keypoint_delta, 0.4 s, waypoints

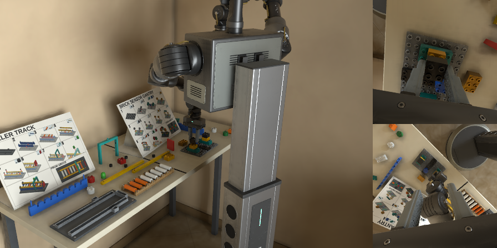R 173 344 1827, 0 100 0, 37 0 -93, 41. L 52 778 1801, 0 100 0, -84 0 55, 30. Base. Camera 855, 1 36 93, 100 -2 0

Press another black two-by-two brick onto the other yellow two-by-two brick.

R500500500 L499508499526501483475501517
